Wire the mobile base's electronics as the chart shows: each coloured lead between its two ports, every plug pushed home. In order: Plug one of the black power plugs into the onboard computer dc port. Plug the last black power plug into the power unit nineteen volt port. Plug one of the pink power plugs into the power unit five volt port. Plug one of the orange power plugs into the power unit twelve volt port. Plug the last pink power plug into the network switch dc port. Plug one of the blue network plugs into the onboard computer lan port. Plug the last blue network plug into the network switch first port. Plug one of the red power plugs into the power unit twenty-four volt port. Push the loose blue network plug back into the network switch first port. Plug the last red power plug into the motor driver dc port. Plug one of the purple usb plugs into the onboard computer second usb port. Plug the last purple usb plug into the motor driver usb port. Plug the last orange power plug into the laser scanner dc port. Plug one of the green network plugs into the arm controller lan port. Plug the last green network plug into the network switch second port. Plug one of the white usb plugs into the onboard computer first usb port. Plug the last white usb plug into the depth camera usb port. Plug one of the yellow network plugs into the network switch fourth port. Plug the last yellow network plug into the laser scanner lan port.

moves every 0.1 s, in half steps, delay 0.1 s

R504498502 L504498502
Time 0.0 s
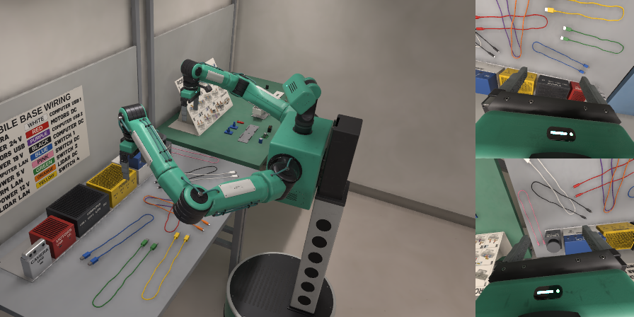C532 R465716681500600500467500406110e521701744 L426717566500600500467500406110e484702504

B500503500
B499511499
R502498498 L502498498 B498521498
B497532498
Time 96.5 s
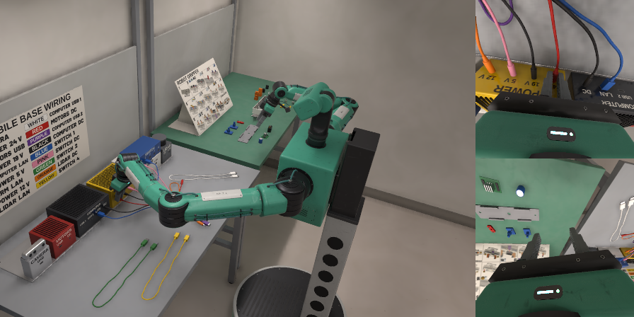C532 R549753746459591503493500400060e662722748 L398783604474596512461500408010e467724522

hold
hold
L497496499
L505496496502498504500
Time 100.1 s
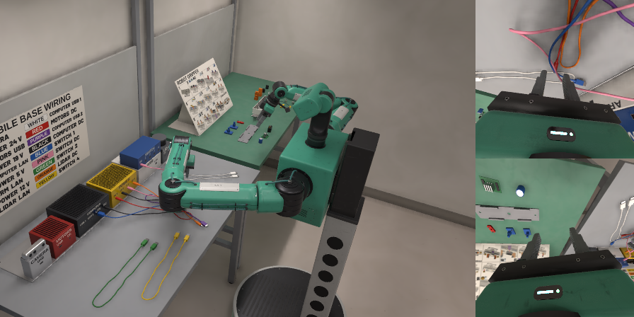C532 R549753746459591503493500400060e662722748 L460781652500595530400500500033e464725543

hold
hold
hold
L500506520500500500494
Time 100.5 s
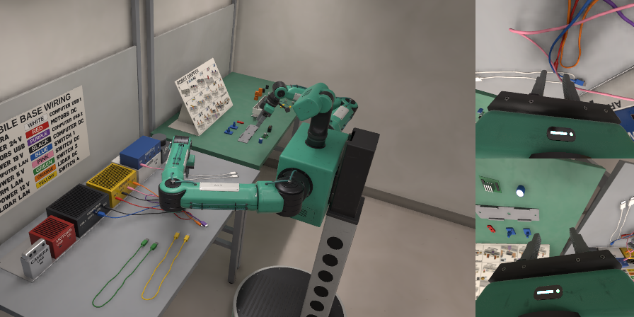C532 R549753746459591503493500400060e662722748 L460781652500595530400500500033e464725543

L499514544500500500485e501502548
L502524565
L500526570
L501532554500502500500
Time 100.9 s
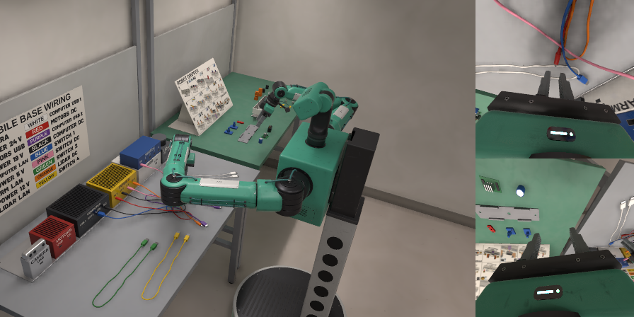C532 R549753746459591503493500400060e662722748 L460785662500596529400501500018e464726551

L501532532
L500530511
L500522500501500502503
L500510489
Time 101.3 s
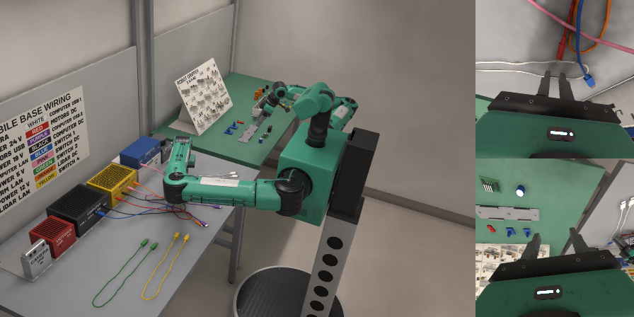C532 R549753746459591503493500400060e662722748 L460792669501596529400501500019e466730560

L502502480500500500495
L501498471
L501498471
L500500474
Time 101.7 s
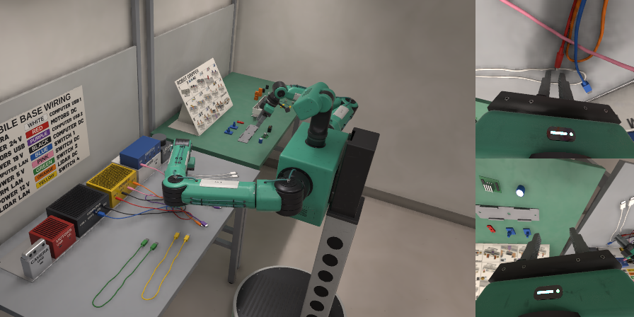C532 R549753746459591503493500400060e662722748 L460792665500596529400500501016e465731557

L500500474
L502500473e498492479
L501500471e498492475
L502500473
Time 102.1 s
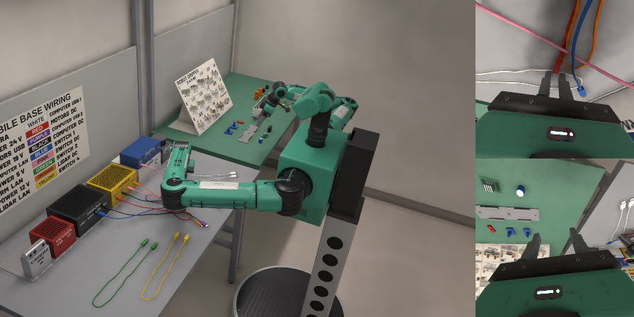C532 R549753746459591503493500400060e662722748 L460793660500596529400500500016e465730552

L500500474
L500500476
L500500476
L501500482
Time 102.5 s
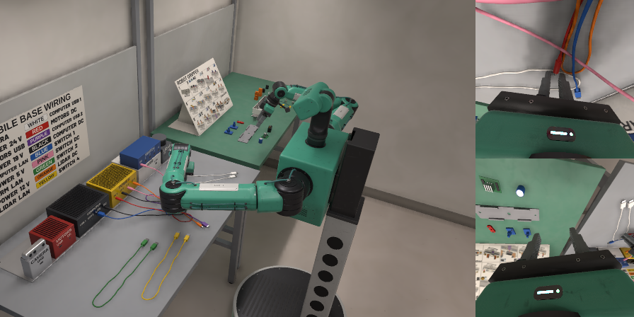C532 R549753746459591503493500400060e662722748 L460793655500596529400500500016e465730547

hold
hold
hold
L500500489
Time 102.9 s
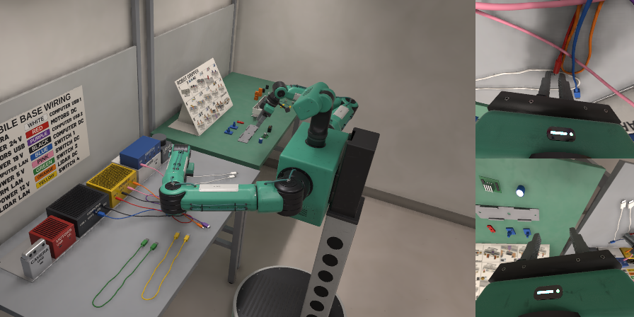C532 R549753746459591503493500400060e662722748 L460793654501596529400500500016e465730545

L500500480501502502500
L500500474501504502500
L499500472500504500500
L500500474
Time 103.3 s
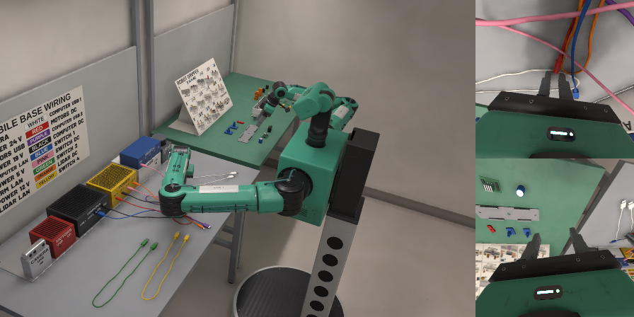C532 R549753746459591503493500400060e662722748 L460793650500595530400500502016e465730542

L499500478500502500500
hold
L501500493
hold
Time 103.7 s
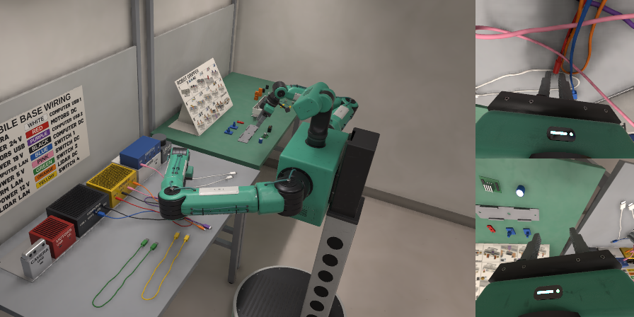C532 R549753746459591503493500400060e662722748 L460793647501595530400500503016e465730538

L501500497500500500492
L501500497500500500492
L501498497500500500493
hold
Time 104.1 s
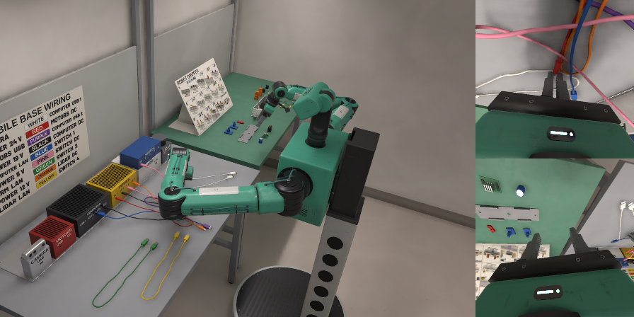C532 R549753746459591503493500400060e662722748 L460793647501595530400500503006e465730538

hold
hold
hold
hold
L502498499500500500514
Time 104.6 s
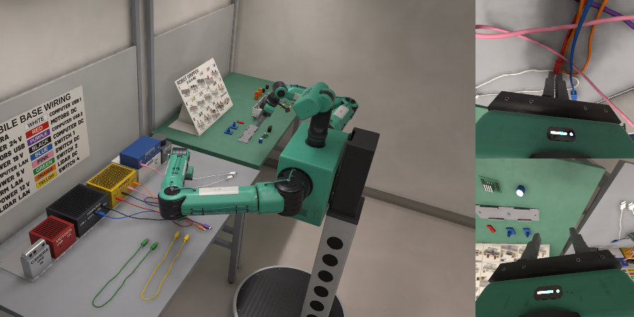C532 R549753746459591503493500400060e662722748 L460793647501596530400500503004e465730538

L502498499500500500506
hold
hold
L499498498500500500506
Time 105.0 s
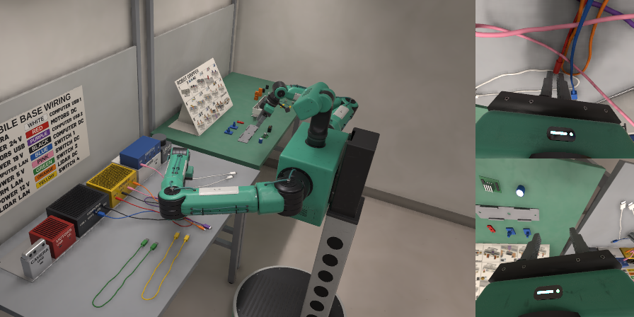C532 R549753746459591503493500400060e662722748 L460793647501596529400500503010e465730538

hold
L501498497
hold
L502492495
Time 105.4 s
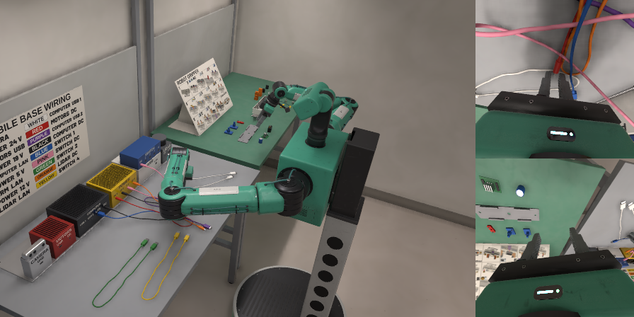C532 R549753746459591503493500400060e662722748 L460793647501596529400500503016e465730538

L501482493
L500468489
L499454483
L499452483
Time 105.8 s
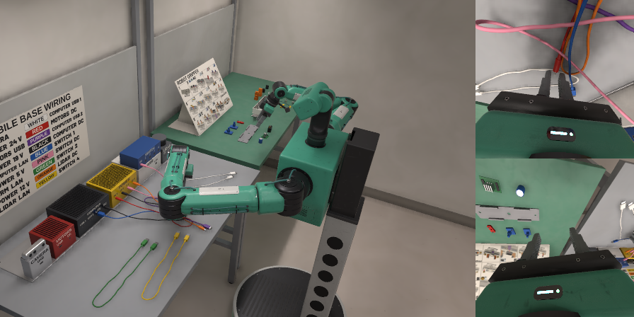C532 R549753746459591503493500400060e662722748 L460788646501596529400500503016e465729537

L500460485e500478489
L501474491e499482494
L500486496
hold
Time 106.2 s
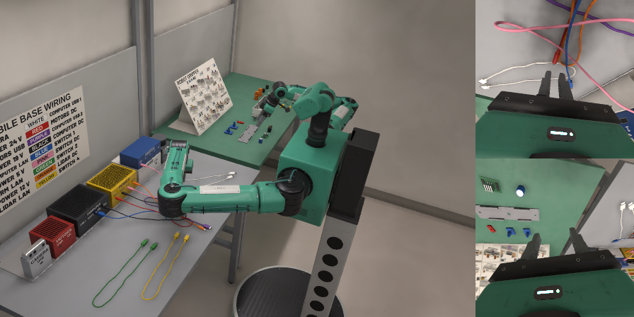C532 R549753746459591503493500400060e662721748 L460781643501596529400500503016e465724534

L501498497
hold
L498496501501496502510
L491492510501490502500
L485490520500482500510
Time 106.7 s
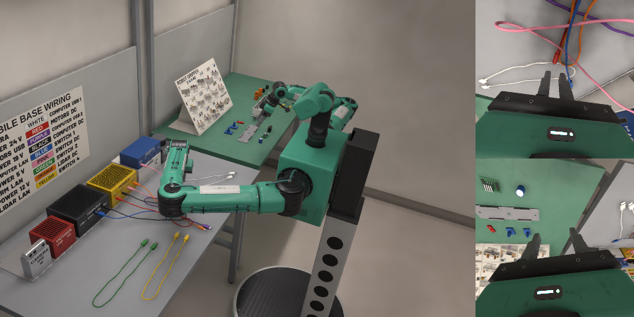C532 R549753746459591503493500400060e662722748 L459781644501596529400500502026e465724534

L475490528500474500500
L469492535502468499500
L466496538502466499500
L468502538500468500500
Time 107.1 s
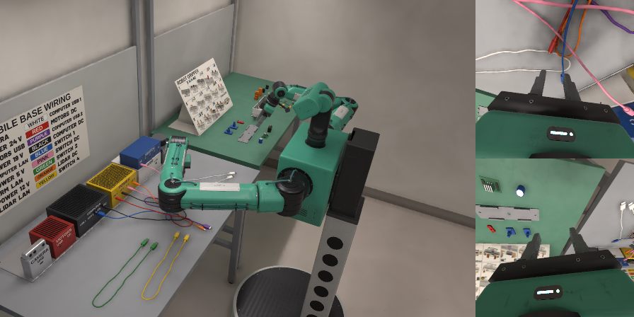C532 R549753746459591503493500400060e662722748 L454779650496596529401500485036e464723540

L471506534501470502500
L478506525501474502500
L485506515501482502500
L492502508500490500500e501496517
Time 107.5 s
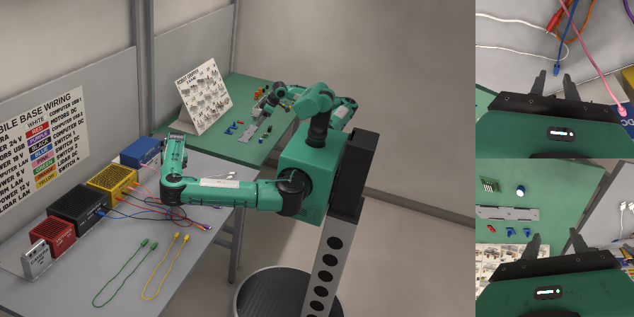C532 R549753746459591503493500400060e662722748 L448781657489595528407500464036e464724549

hold
L499498498
hold
hold
